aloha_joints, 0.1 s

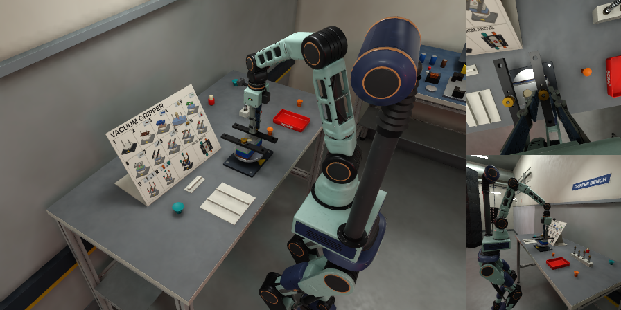R joints -8 15 -32 113 9 55 148, 424 -141 994, 0 0 -100, 6 -100 0, 25. Torso joints 330. Base. Camera -143 887 1857, 41 -63 -65, -84 -55 0
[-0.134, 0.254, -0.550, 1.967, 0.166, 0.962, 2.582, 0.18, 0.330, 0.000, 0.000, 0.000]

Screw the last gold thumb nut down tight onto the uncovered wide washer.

[-0.149, 0.255, -0.566, 1.966, 0.169, 0.964, 2.684, 0.00, 0.330, 0.000, 0.000, 0.000]
